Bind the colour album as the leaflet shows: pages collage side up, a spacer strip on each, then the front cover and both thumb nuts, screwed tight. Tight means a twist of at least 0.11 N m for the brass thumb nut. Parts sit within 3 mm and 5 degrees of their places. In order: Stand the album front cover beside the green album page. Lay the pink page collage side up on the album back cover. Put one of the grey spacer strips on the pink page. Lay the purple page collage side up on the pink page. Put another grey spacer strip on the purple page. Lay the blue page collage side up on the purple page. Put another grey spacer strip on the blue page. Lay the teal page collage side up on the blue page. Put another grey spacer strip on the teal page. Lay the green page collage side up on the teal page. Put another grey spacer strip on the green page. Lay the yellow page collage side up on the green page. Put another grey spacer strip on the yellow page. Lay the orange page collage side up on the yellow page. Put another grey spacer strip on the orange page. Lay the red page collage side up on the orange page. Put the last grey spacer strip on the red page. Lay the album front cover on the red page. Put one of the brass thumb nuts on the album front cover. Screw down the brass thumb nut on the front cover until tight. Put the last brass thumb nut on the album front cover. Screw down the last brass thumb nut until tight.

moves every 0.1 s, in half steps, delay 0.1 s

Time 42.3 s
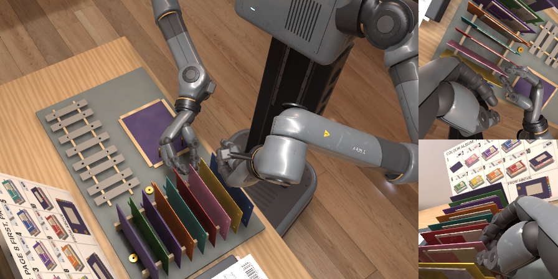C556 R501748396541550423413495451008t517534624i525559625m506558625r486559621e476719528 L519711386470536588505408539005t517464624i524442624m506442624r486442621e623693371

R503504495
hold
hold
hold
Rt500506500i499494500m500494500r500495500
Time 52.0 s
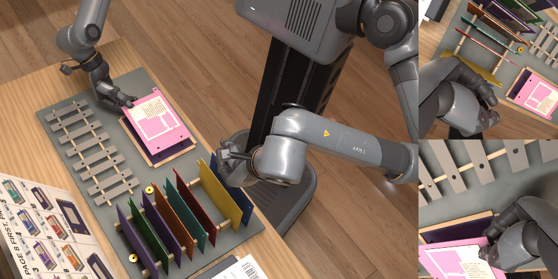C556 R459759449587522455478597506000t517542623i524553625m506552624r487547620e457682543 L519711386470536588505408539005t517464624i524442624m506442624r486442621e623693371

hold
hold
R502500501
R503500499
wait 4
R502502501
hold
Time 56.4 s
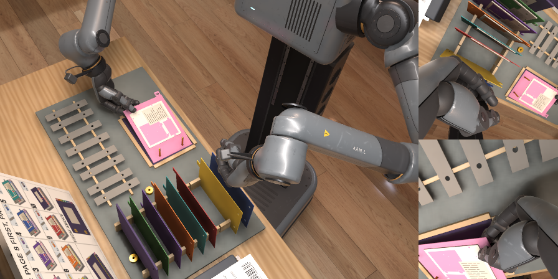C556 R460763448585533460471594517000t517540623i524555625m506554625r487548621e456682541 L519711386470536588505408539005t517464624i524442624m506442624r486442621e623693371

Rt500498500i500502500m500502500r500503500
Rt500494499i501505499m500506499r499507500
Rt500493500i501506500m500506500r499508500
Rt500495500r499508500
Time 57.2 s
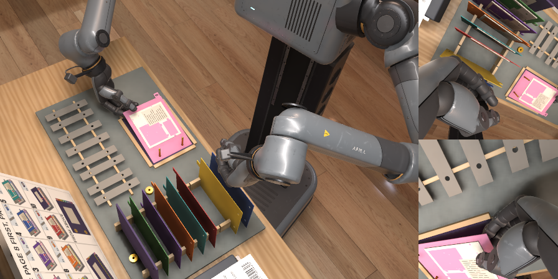C556 R460763448585533460471594517013t516532624i525562625m506562624r486562621e456682541 L519711386470536588505408539005t517464624i524442624m506442624r486442621e623693371

hold
R500500500502500501500
R500500500504500505500
R500500500508500507500
R500500500509502508500
R500500500512502507500
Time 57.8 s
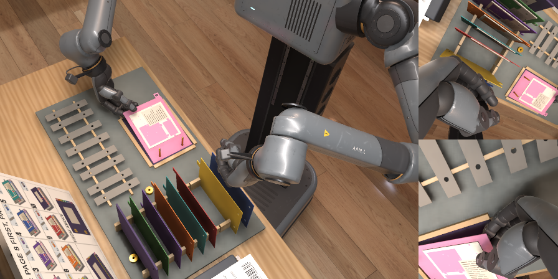C556 R459763448584538461468592521013t516532624i525562625m506562624r486562621e455681540 L519711386470536588505408539005t517464624i524442624m506442624r486442621e623693371

R499500502512500507500
R499502502511500509500
R500502500511500509500
R500502500512500507500
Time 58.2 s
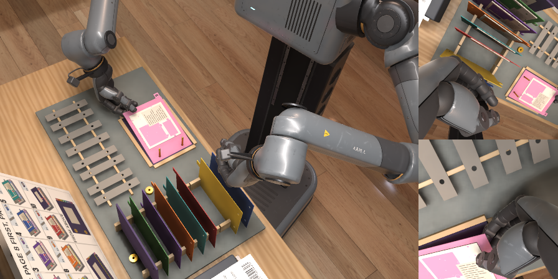C556 R459764449581546464463588529013t516532624i525562625m506562624r486562621e454681539 L519711386470536588505408539005t517464624i524442624m506442624r486442621e623693371

R499502502510500506500
R496500507507500504500
R494500510505498503500
R492502514
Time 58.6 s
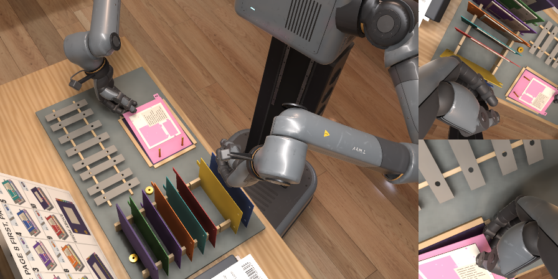C556 R459764450579552468459584535013t516532624i525562625m506562624r486562621e453681538 L519711386470536588505408539005t517464624i524442624m506442624r486442621e623693371

R491502516
R491500516
R488496516
R486490520
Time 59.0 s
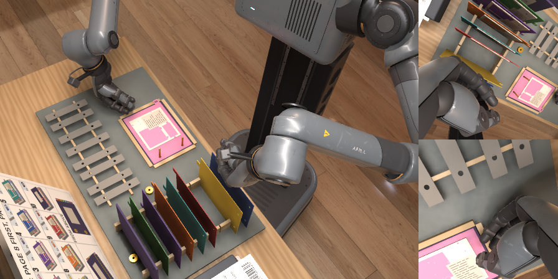C556 R457764452579552468459584535013t516532624i525562625m506562624r486562621e454679539 L519711386470536588505408539005t517464624i524442624m506442624r486442621e623693371

R484486523
R485486522
R488488516
R492494509
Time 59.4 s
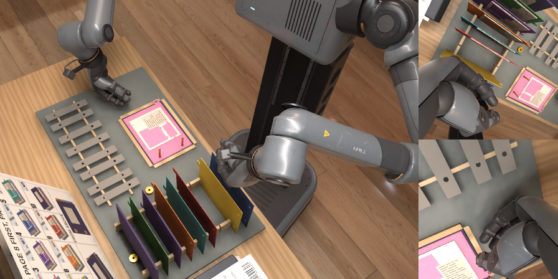C556 R454762457579552468459584536013t516532624i525562625m506562624r486562621e454675541 L519711386470536588505408539005t517464624i524442624m506442624r486442621e623693371

R498498503
hold
hold
R498500499497498501500
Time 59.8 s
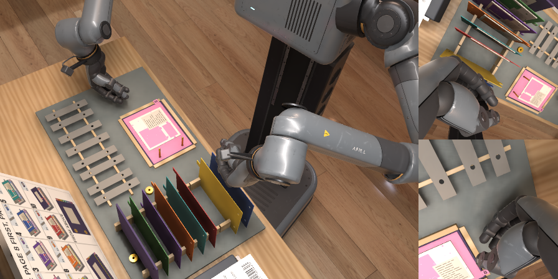C556 R453761458579552468459584535013t516532624i525562625m506562624r486562621e454673542 L519711386470536588505408539005t517464624i524442624m506442624r486442621e623693371

R497498498496494502500
R492494498493486505500
R489492496492480507500
R486490497488474509500
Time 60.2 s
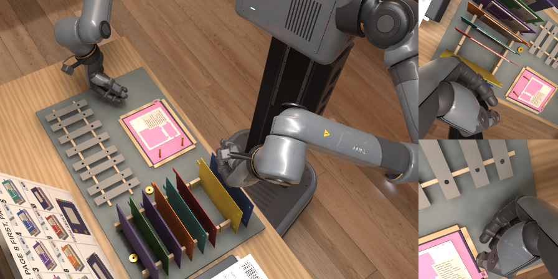C556 R452760458580553472454584529013t516532624i525562625m506562624r486562621e454673542 L519711386470536588505408539005t517464624i524442624m506442624r486442621e623693371

R484490496485472510500
R482488495485470510500
R482486495486470508500
R484488496486470508500
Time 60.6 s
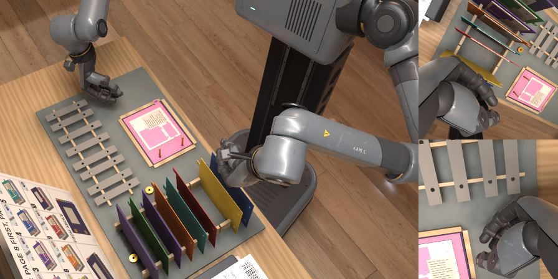C556 R448758457581556484444583509013t516532624i525562625m506562624r486562621e454673541 L519711386470536588505408539005t517464624i524442624m506442624r486442621e623693371

R484490496485470510500
R485488494485470510500
R485486494485470510500
R484488496485470510500
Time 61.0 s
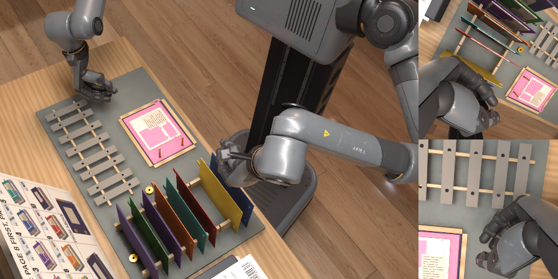C556 R444755456579562497439577484013t516532624i525562625m506562624r486562621e453672541 L519711386470536588505408539005t517464624i524442624m506442624r486442621e623693371

R484488496485470510500
R484488496485470510500
R484486496485470510500
R484486496485470510500
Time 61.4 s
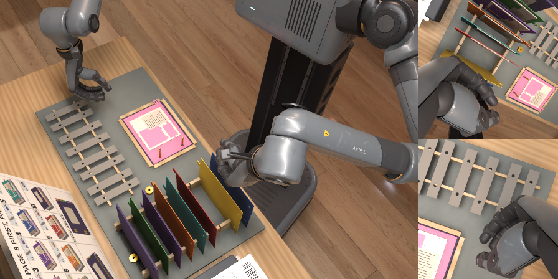C556 R441753456573568508439570461013t516532624i525562625m506562624r486562621e453671541 L519711386470536588505408539005t517464624i524442624m506442624r486442621e623693371

R484486496485470510500
R486488497486470508500
R486490497486470508500
R484490496485470510500
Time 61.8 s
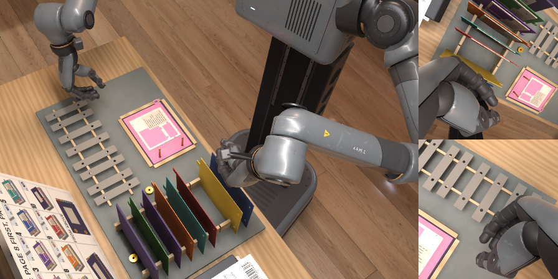C556 R437750455565574516446560441013t516532624i525562625m506562624r486562621e453671541 L519711386470536588505408539005t517464624i524442624m506442624r486442621e623693371

R484490496485470510500
R486494497485470510500
R486496497485470510500e498498496
R486500497485470510500
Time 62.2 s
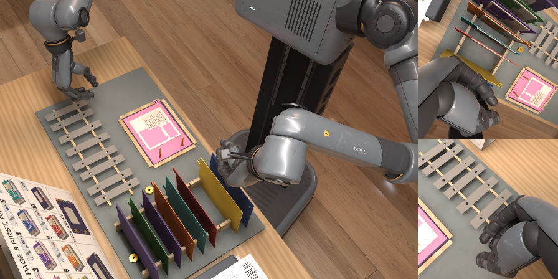C556 R434749455555581521458549424013t516532624i525562625m506562624r486562621e453670541 L519711386470536588505408539005t517464624i524442624m506442624r486442621e623693371

R486504497485470510500
R486506497486472508500
R485508498485472510500
R486508497485470510500
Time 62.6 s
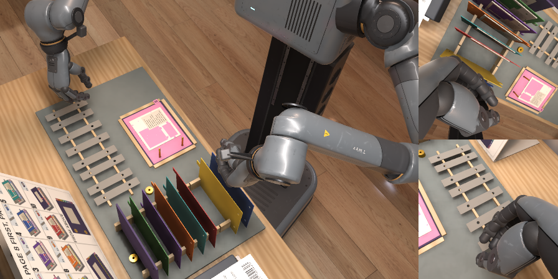C556 R430751454544587523473537411013t516532624i525562625m506562624r486562621e453672541 L519711386470536588505408539005t517464624i524442624m506442624r486442621e623693371

R485508498487470511500
R486506497487470511500
R488508498485470510500
R487508499485470510500
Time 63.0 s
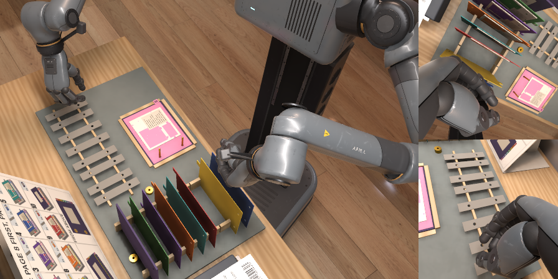C556 R426752453531592522492526404013t516532624i525562625m506562624r486562621e453676540 L519711386470536588505408539005t517464624i524442624m506442624r486442621e623693371

R486508501486470508500
R485508498486470508500
R485508498485470510500
R487508499485470510500
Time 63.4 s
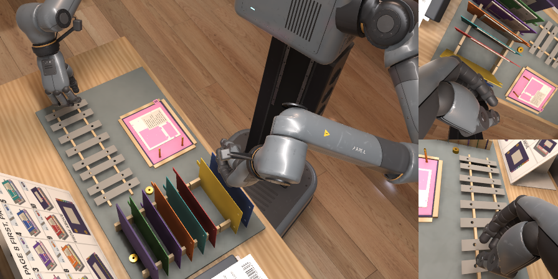C556 R423754453520596518513515402013t516532624i525562625m506562624r486562621e454679539 L519711386470536588505408539005t517464624i524442624m506442624r486442621e623693371

R487506499485470510500
R487506499485470510500
R487508499487470511500
R487510499487470511500
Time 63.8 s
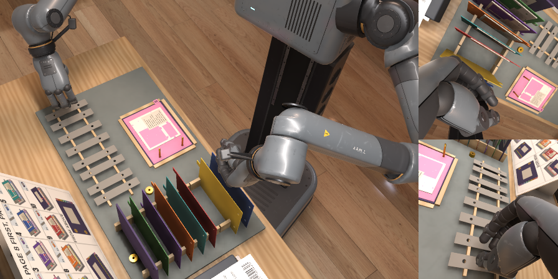C556 R419756453510599510534506406013t516532624i525562625m506562624r486562621e454683538 L519711386470536588505408539005t517464624i524442624m506442624r486442621e623693371

R487510499486470508500
R487506499486472508500
R489504499489476507500
R493504501493484505500
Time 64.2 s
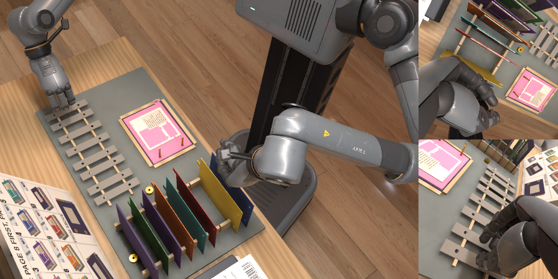C556 R416758453502600502551501414013t516532624i525562625m506562624r486562621e454686536 L519711386470536588505408539005t517464624i524442624m506442624r486442621e623693371

R496504500496490502500
hold
hold
hold
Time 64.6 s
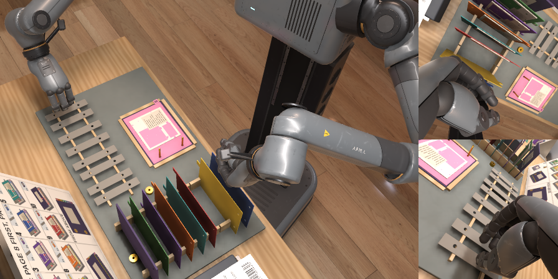C556 R416759452501600500556499417013t516532624i525562625m506562624r486562621e454687535 L519711386470536588505408539005t517464624i524442624m506442624r486442621e623693371

Rt500498500i500502501
Rt500489502i501513503m500507502r500496498
Rt500474502i503528502m500522503r501483485
Rt501465500i503533499m500533502r501477466
Rt501467496i503529496m500532499r501484457
Rm500524497r500497466
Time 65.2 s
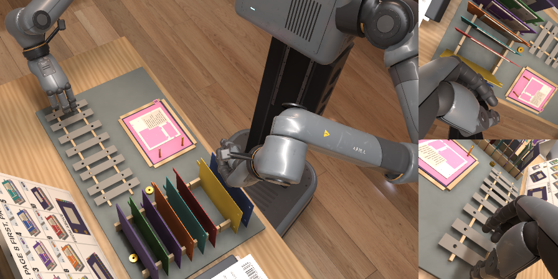C556 R416758452501600500556499417062t517508626i527589627m506583628r487544602e454687535 L519711386470536588505408539005t517464624i524442624m506442624r486442621e623693371

Ri501508498
Rr500501493
Rr500500497
hold
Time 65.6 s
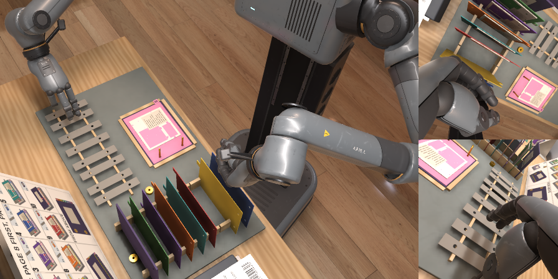C556 R416758452501600500556499417096t517488622i529606623m506607625r487540568e454687535 L519711386470536588505408539005t517464624i524442624m506442624r486442621e623693371

hold
Rt500499500
hold
hold
hold
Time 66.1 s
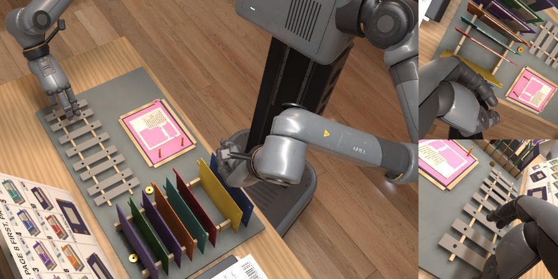C556 R416758452501600500556499417096t517487622i529606624m506607625r487540567e454687535 L519711386470536588505408539005t517464624i524442624m506442624r486442621e623693371

R500502500t500503501i500497501m500497500
R500504500500498500500t500509502i499491501m500491500
R499508502500496500500t500511502i499488501m500488500
R499512502500496500500t500510501i499489500m500488500
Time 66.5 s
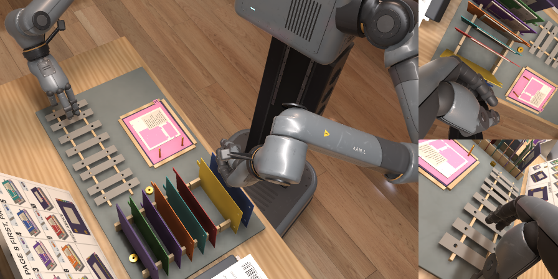C556 R415759452501600500557499418090t517493623i528598625m506601625r487540567e454687534 L519711386470536588505408539005t517464624i524442624m506442624r486442621e623693371

R500514500500496500500t500511500i499490500m500488500
R500514500500496500500t499510500i499490500m500488500
R499514502499494502500t499510500i499490500m500488500
R499514502499494502500t500510500i499490500m500488500
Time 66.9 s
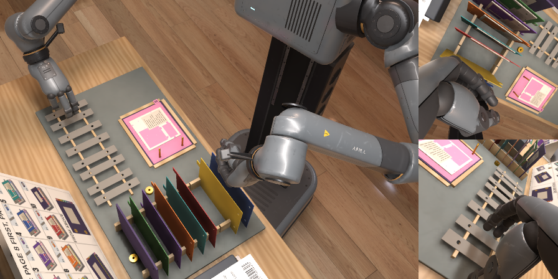C556 R415762453501600500560499420062t517506624i527584625m506585625r487540567e454689533 L519711386470536588505408539005t517464624i524442624m506442624r486442621e623693371

R500514500500496500500t500509500i499489500m500488500
R498512499500496500500t500509500i499489500m500493500
R498508499500496500500t500509500m500495500
R499506502t500500499i500497499
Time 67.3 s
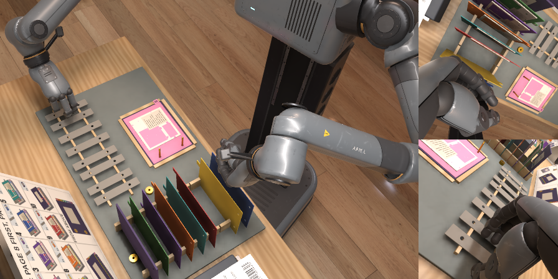C556 R415765453501600499563499422035t517519624i526570625m506572625r487540567e454691531 L519711386470536588505408539005t517464624i524442624m506442624r486442621e623693371

Rt501506499i500496499m500494499r500500499
Rt500504500i500500499m500498500r500501500
Rt500505500i500498500m500498500r500500499
Rt500510498i500496499m500496498r500500498
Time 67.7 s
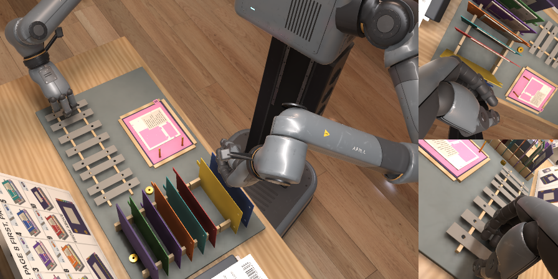C556 R415766453501600499563499422028t517524624i525568624m506568625r487541566e454691531 L519711386470536588505408539005t517464624i524442624m506442624r486442621e623693371

Rt500501500i500501501m500501500r500500501
Rr500500501
R500502500500502500500
R500504500500504500500
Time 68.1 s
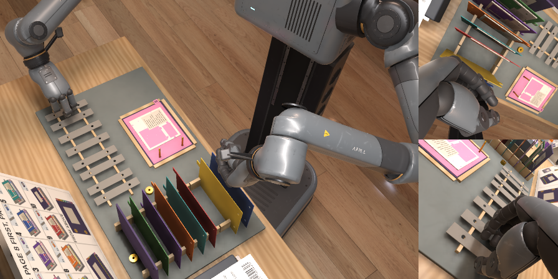C556 R415766453501600500563499422026t517526623i525568625m506568624r487540566e454691531 L519711386470536588505408539005t517464624i524442624m506442624r486442621e623693371

R501504498500506500500
R501504498e498494503
R500506500500504500500
R500506500
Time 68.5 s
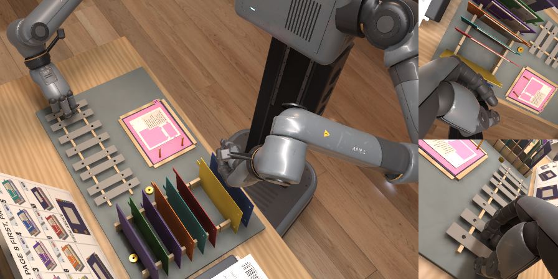C556 R415767453501600500560499420027t517525624i525569625m506569624r487540566e454691531 L519712386470536588505408539005t517464624i524442624m506442624r486442621e623693371

R500506500
R500506500
R500504500
hold
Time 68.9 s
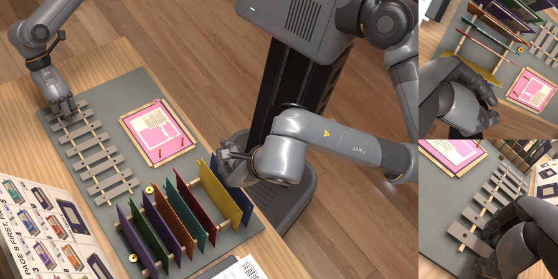C556 R415768453501600500559499420027t517525624i525569625m506569624r487540566e454692531 L519711386470536588505408539005t517464624i524442624m506442624r486442621e623693371

hold
R500502500t500505500i499493499m500495500
hold
Rt500505500m500495500
Rt500499500i500501500m500495500
Rt500501500i500501500m500499500
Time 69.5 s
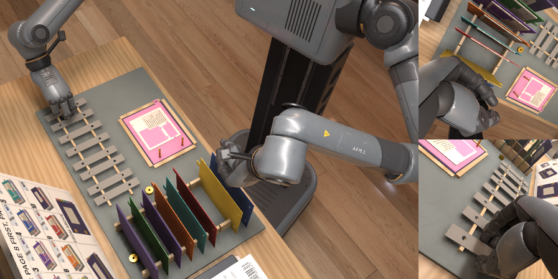C556 R415768453501600500559499420019t517528624i525563624m506564625r487540566e454692531 L519711386470536588505408539005t517464624i524442624m506442624r486442621e623693371

Rt501508498i500497499m500498499r500500499
Rt501516495i499493498m500495497r500500497
Rt501518495i499492498m500493497
Rt501509498i500495499m500496498r500500497
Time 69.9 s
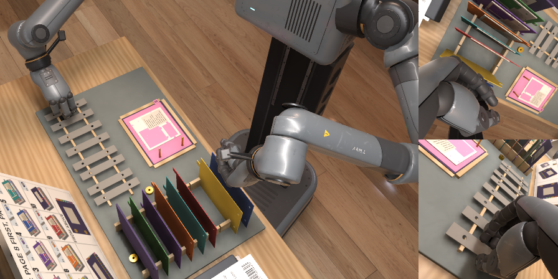C556 R415768452501600499559499420011t517534622i525561624m506561624r487540564e454692531 L519711386470536588505408539005t517464624i524442624m506442624r486442621e623693371

Rt500502500i500499500m500499500r500500497
Rt501502499r500500497
R502504501t501504499m500498499r500501498
R502500501i500499500r500501498
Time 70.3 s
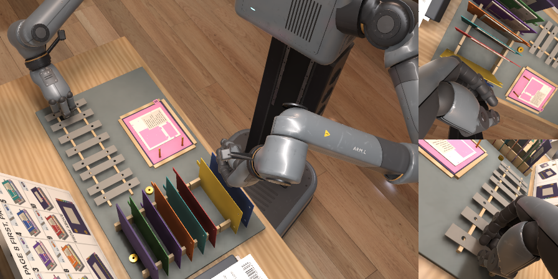C556 R415768452501600499559499420007t517536622i525558623m506561623r487541561e454692531 L519711386470536588505408539005t517464624i524442624m506442624r486442621e623693371

R501494503t501506498m500497499
R499488502t501507498i500498500
R499482502t501507497i500498499r500501499
R500482500t501508497i500497499m500495498
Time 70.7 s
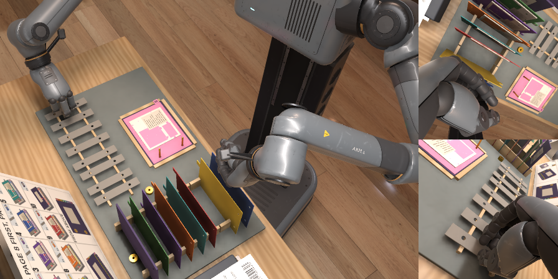C556 R415766453501600500559499420006t517537622i525558624m506561624r487542559e454690532 L519711386470536588505408539005t517464624i524442624m506442624r486442621e623693371

R500482500t501509497r500501498
R500482500t501510497i500496499
R502484501m500494497
R500488500i500496498r500500499
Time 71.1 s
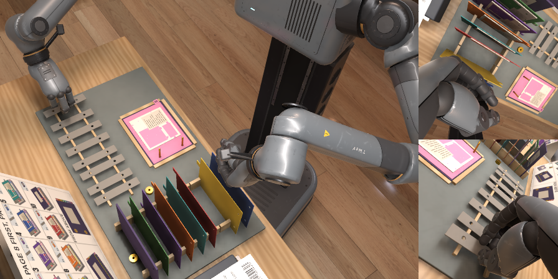C556 R415762453501600500559499420006t517537622i525558624m506561624r486543557e454689533 L519711386470536588505408539005t517464624i524442624m506442624r486442621e623693371

R500492500t502510496
hold
hold
R500500500
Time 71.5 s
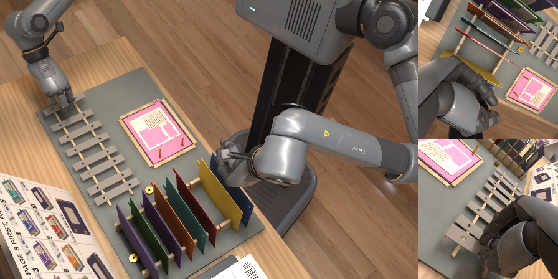C556 R415761453501600500559499420006t517537622i525558623m506561623r486543557e453688533 L519711386470536588505408539005t517464624i524442624m506442624r486442621e623693371

hold
R501496498
R506492497
R514482492
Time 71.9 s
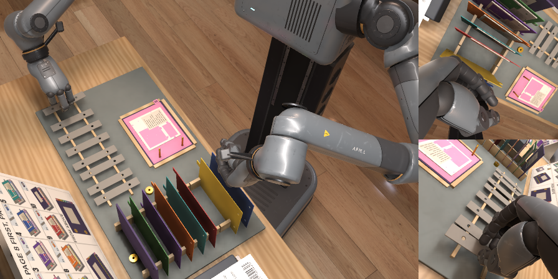C556 R415760452501600500559499420006t517537622i525558623m506561623r486543557e453688534 L519711386470536588505408539005t517464624i524442624m506442624r486442621e623693371

R525474489
R538470482500502500500
R551474478
R564480472
